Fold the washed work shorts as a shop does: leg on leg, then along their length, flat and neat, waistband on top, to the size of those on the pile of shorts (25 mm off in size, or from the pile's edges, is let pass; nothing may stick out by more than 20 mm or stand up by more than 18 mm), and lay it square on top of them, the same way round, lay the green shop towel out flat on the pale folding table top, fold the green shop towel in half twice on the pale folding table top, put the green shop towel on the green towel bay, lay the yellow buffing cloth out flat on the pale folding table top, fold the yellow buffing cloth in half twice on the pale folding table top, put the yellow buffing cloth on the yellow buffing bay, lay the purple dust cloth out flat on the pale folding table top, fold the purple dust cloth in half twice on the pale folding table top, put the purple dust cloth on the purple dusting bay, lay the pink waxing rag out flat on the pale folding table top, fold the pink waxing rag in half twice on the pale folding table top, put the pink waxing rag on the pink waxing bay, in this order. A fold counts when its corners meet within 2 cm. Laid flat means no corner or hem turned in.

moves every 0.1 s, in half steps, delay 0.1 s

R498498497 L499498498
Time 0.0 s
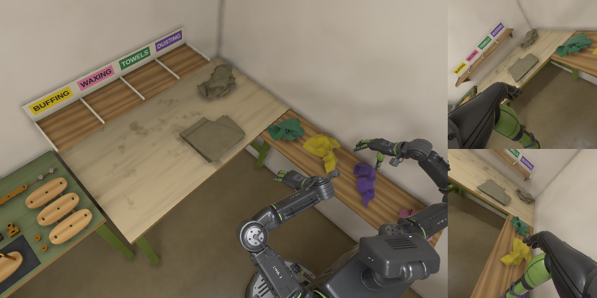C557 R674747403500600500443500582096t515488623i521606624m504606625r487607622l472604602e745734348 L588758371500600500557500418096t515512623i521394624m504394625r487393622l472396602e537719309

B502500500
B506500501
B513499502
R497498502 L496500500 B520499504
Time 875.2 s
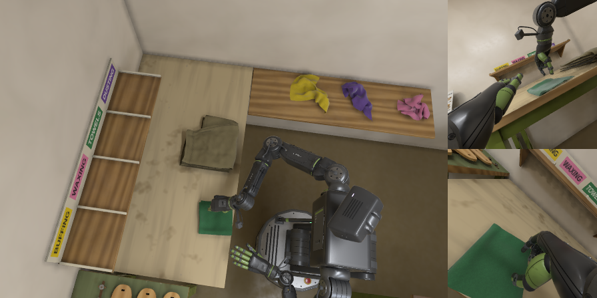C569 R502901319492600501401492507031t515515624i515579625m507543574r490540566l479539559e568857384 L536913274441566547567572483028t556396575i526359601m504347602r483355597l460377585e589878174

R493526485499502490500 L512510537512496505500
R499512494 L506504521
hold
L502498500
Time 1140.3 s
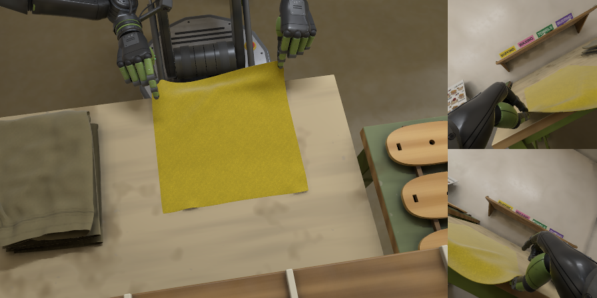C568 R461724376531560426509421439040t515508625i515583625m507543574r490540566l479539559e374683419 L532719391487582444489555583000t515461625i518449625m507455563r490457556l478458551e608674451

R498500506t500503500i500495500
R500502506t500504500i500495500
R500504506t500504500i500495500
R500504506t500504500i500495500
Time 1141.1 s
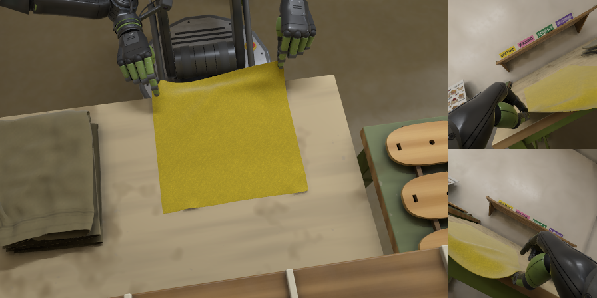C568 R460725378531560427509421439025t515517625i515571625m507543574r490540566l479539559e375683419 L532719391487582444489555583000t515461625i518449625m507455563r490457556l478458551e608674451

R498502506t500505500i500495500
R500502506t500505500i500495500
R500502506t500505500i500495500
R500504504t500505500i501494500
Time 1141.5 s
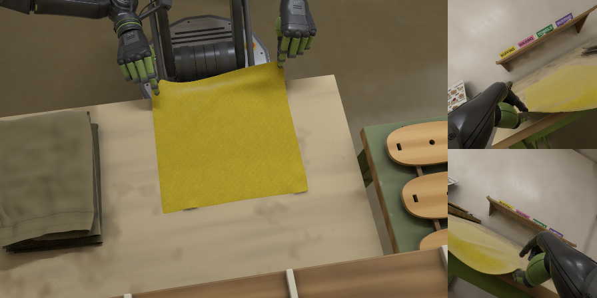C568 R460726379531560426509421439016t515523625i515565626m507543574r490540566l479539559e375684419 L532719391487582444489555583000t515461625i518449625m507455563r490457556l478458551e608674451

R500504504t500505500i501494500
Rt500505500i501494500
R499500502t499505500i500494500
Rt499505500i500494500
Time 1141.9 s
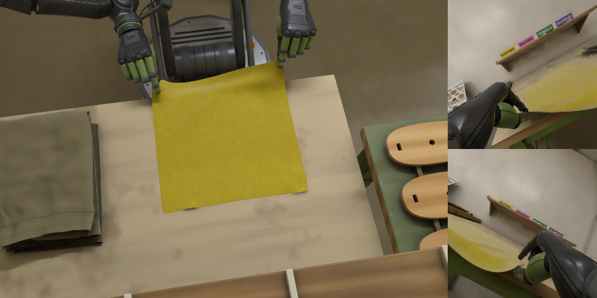C568 R460727380531560426509421439006t515529625i516558626m507543574r490540566l479539559e375684420 L532719391487582444489555583000t515461625i518449625m507455563r490457556l478458551e608674451

Rt500506500i501494499
R499498502t500506500i501494499
Rt500506500i501495499
Rt500506500
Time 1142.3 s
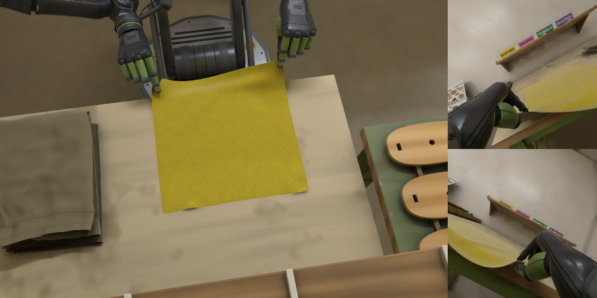C568 R460727380531560426509421439000t515535625i517551625m507543574r490540566l479539559e375684420 L532719391487582444489555583000t515461625i518449625m507455563r490457556l478458551e608674451

Rt500507500
Rt500507499
Rt501511496i501492497m500500499r500500499l500500499
Rt501515494i502488495m500500497r500500497l501500497
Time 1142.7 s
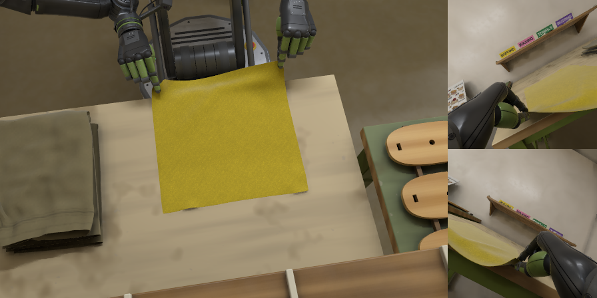C568 R460727380531560426509421439000t515537626i517551625m507543574r490540566l479539559e375684420 L532719391487582444489555583000t515461625i518449625m507455563r490457556l478458551e608674451

Rt501518494i502486494
Rm500500497r500500497l501501497
Rm500500497r500500497l501500497
Ri495495498m500500497l500500498
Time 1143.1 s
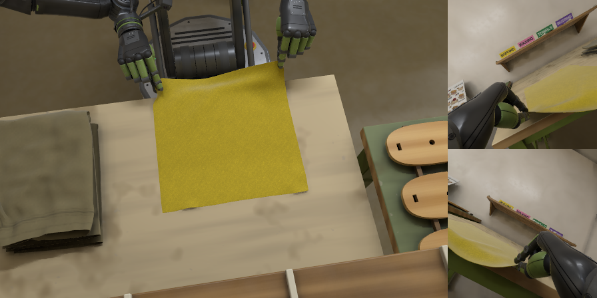C568 R460727380531560426509421439000t511540624i524542623m507543571r490540563l479539556e375684420 L532719391487582444489555583000t515461625i518449625m507455563r490457556l478458551e608674451

Rm500500497r500500497l500500498
Ri498494497m500500497r500501497l500500498
Rm500500497l500501498
Rm500500497r500501498
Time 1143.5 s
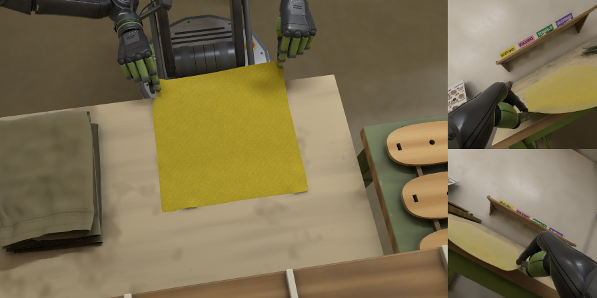C568 R460727380531560426509421439000t506544623i519544623m507543567r490540559l479539553e375684420 L532719391487582444489555583000t515461625i518449625m507455563r490457556l478458551e608674451

Rm500500497r500501498l500501499
Rm500501498l500501499
Rr500501499
Rm500501499r500501499l500501499
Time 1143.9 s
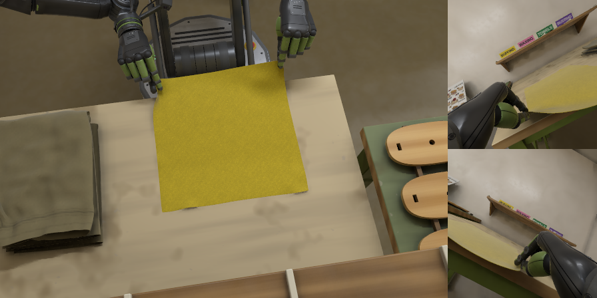C568 R460727380531560426509421439000t507546623i522541622m507545563r490542556l478542551e375684420 L532719391487582444489555583000t515461625i518449625m507455563r490457556l478458551e608674451

hold
Rr500501499
hold
Ri497496498
R499500504t508501500i497503501m500500501r500500501l500500501
R498502506t507481503i497517504m500499506r500499504l501497503
R498504506500502500500t508469503i497537504m500499510r500498508l501498505
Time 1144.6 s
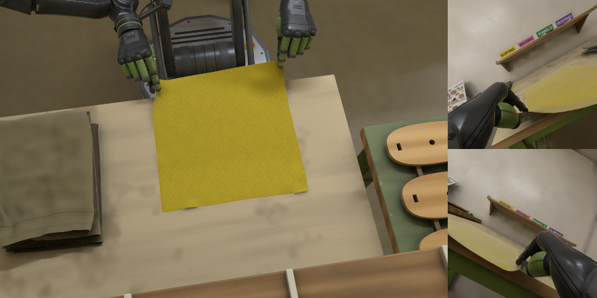C568 R460727380531560427509421439000t505545622i518544623m507545564r490542557l478542551e375685420 L532719391487582444489555583000t515461625i518449625m507455563r490457556l478458551e608674451

R498506506t510463502i497540503r500499505l501498507
R500508506t504475499i497528499m499500506
R501508507t502488499i499514498r500500502
R500510504i499505499m500500501
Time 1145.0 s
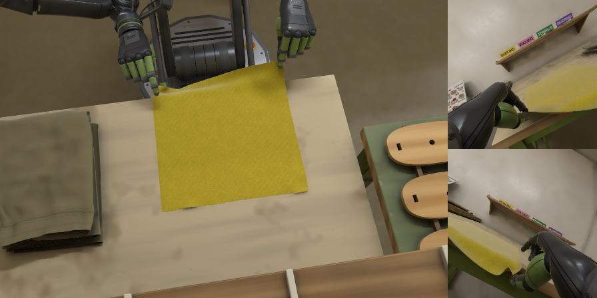C568 R460729381531560426508421439042t515507625i515585626m506544574r490541563l479539559e376686420 L532719391487582444489555583000t515461625i518449625m507455563r490457556l478458551e608674451

R499512502i500502499r500500502l500500501
R499514502t500501500r500500502
R501514503
R502510501
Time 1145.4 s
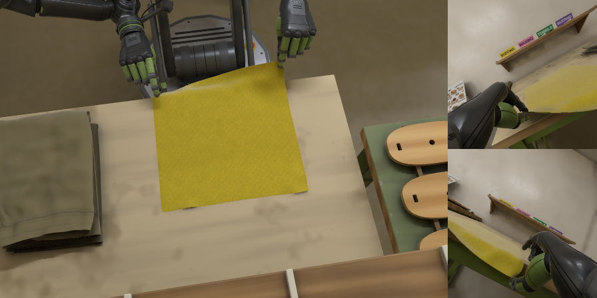C568 R460732382531560426508421439043t516507625i515587625m506544574r490541566l479539560e376687421 L532719391487582444489555583000t515461625i518449625m507455563r490457556l478458551e608674451

R502506501
hold
hold
R501500498t499496500i500504500
R502504494498500499500t499490500i500509500
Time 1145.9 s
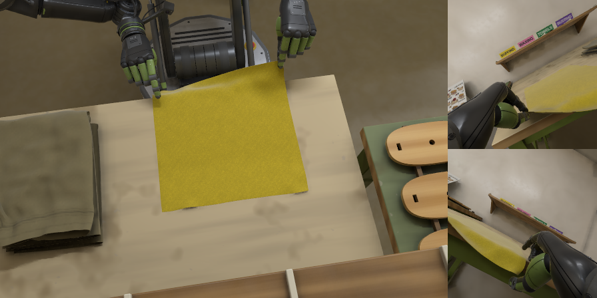C568 R460734382531560426508421439043t515507624i515587625m506544574r490541566l479539560e377688421 L532719391487582444489555583000t515461625i518449625m507455563r490457556l478458551e608674451

R504506491t500491500
R503508488496498499500
R503508482e509500489
R505504478497500501500
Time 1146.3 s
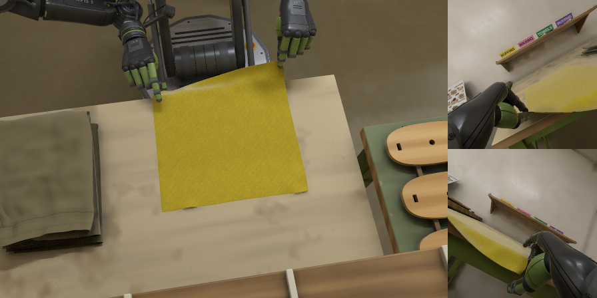C568 R461735380531559425508420440057t515498625i515596625m506544574r490541566l479539560e378689420 L532719391487582444489555583000t515461625i518449625m507455563r490457556l478458551e608674451

R506500474
R504500474
R505500472
R504496474
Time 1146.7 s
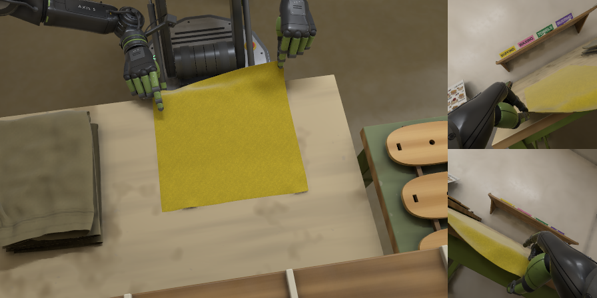C568 R462736374531558425508419441057t515498625i515596625m506544574r490541566l479539560e380689418 L532719391487582444489555583000t515461625i518449625m507455563r490457556l478458551e608674451

R501494481
R499490491
R500484500r500499501
R500480506
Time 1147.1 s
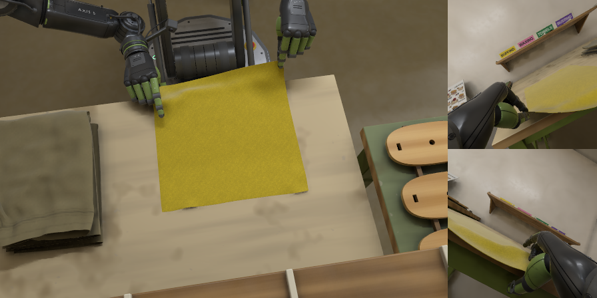C568 R462734370531558425508420441057t515498625i515596625m506544574r490541566l479539560e380687417 L532720391487582444489555583000t515461625i518449625m507455563r490457556l478458551e608674451

R497482512498500499500e496492499
R497486514
R497488514
R497488514
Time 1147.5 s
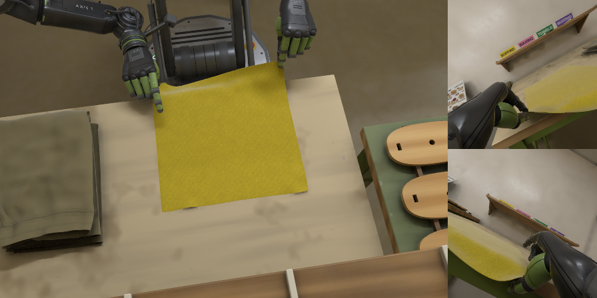C568 R462731372531558424508419442057t515498625i515596625m506544574r490540567l479539560e378686417 L532719391487582444489555583000t515461625i518449625m507455563r490457556l478458551e608674451

R497486514
R498482514
R497478512
R499474508
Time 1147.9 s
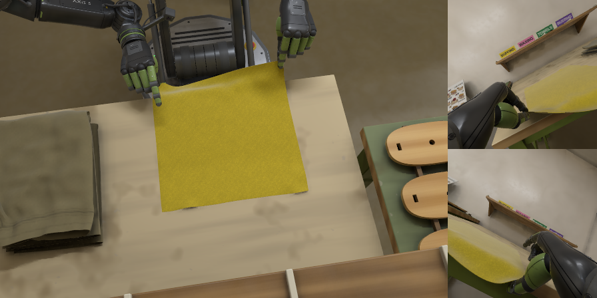C568 R461728375531558425508419442057t515498625i515596625m506544574r490540567l479539560e377686418 L532720391487582444489555583000t515461625i518449625m507455563r490457556l478458551e608674451

R498476506
R497478503
R497482503
R499486504
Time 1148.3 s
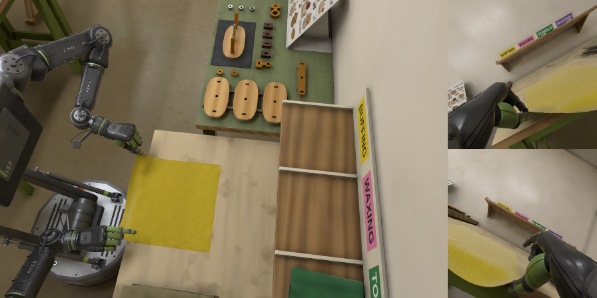C562 R417776316581558512559419494057t515498625i515596625m506544574r490540567l479539560e355736243 L419772388551582474417555509000t515461625i518449625m507455563r490457556l478458551e380726477

R498490500
hold
hold
hold
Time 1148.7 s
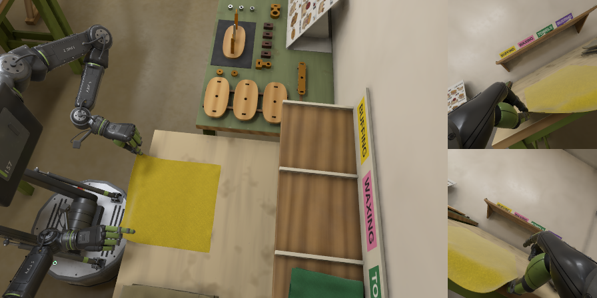C562 R417774315581558512559419494057t515498625i515596625m506544574r490540567l479539560e355735242 L419772388551582474417555509000t515461625i518449625m507455563r490457556l478458551e380726477

R498502502502500502500t500511500i500488500
R496504501501500504500
R493506503501500506500t500511500i500489500
R492508503501500508500t500510500i500489500
R490508503501500508500t500510500i500488500e504496501
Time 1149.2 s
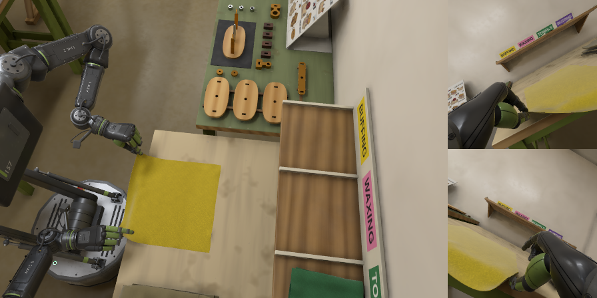C562 R417775316579560513561421493040t515508625i515584625m506544574r490540567l479539560e355735242 L419772388551582474417555509000t515461625i518449625m507455563r490457556l478458551e380726477

R490508503501500508500t500509500i500488500
R493506503501500508500t500509500i500494500
R496504501t500500499r500500499
R496502499500500502500t500505499i501492499m500500499r500501498l500501499
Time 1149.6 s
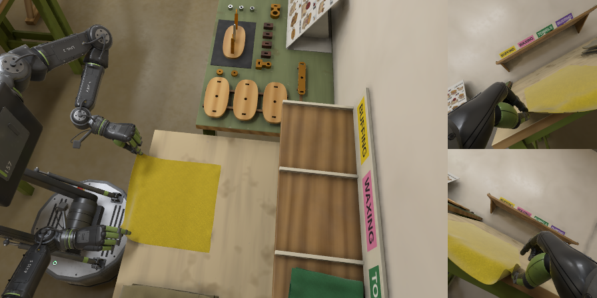C562 R415778316575565513566425493022t515519625i515571626m506544574r490540567l479539560e355735242 L419772388551582474417555509000t515461625i518449625m507455563r490457556l478458551e380726477

Rt500501500i500498500m499500500r499500500l500501500
Rt500506500i500495499m500500499r500500499l500500499
Rt500503500i500503500m500500501r500500501l500500501
Rt500502500
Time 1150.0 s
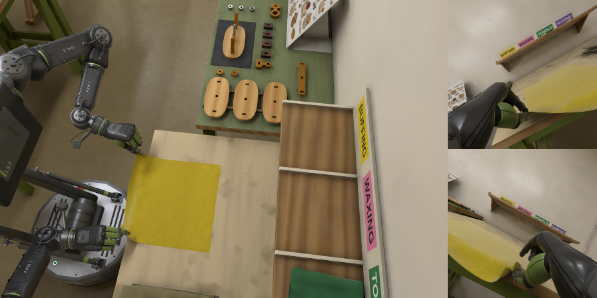C562 R414778316574565513567426493017t515523624i515566625m506544574r490540566l479540559e355735242 L419772388551582474417555509000t515461625i518449625m507455563r490457556l478458551e380726477

hold
Rt500504500i500496500
R498500500i500496500
R496500499t500504500
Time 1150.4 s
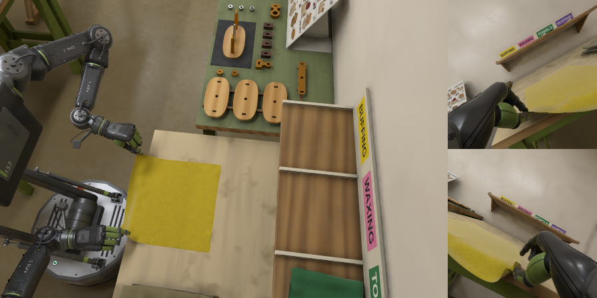C562 R414778316575565513567426493015t515526624i516568625m506544574r490540566l479539560e355735242 L419772388551582474417555509000t515461625i518449625m507455563r490457556l478458551e380726477

R494500499t500504500i500496500
R496500501
R496502499t500504500i500496500
Rt499504500i500496500
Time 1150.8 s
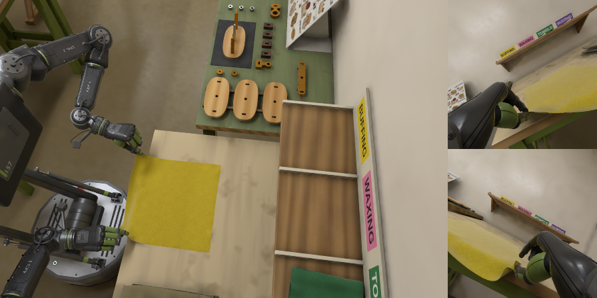C562 R414778316575565513566426493007t516531624i516563625m506544574r490540566l479539560e355735242 L419772388551582474417555509000t515461625i518449625m507455563r490457556l478458551e380726477

R496502499i500496500
R496502501t499504500i500495500
R495502503t500504500i500495500
R495502503t500504500i500495500
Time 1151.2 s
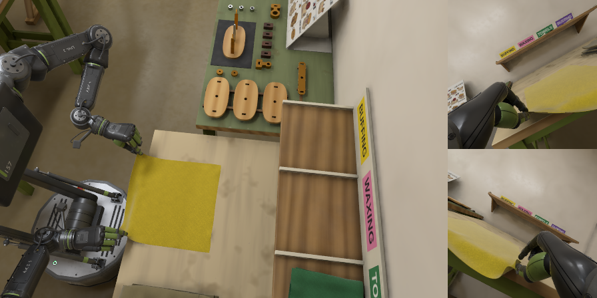C562 R413779316575565513566426493000t515536624i516557626m506544574r490540566l479539560e354736242 L419772388551582474417555509000t515461625i518449625m507455563r490457556l478458551e380726477

R494502501t500504500i500495500
R494502499t500504500i501495499
Rt500504500i501494499
Rt500505500i501495498
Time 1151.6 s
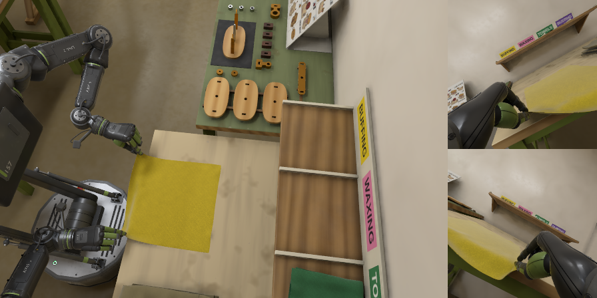C562 R412780317575565513567426493000t515539624i516552626m506544574r490540566l479539560e354736242 L419772388551582474417555509000t515461625i518449625m507455563r490457556l478458551e380726477

Rt500506500
Rt500507499
Ri500496499
hold
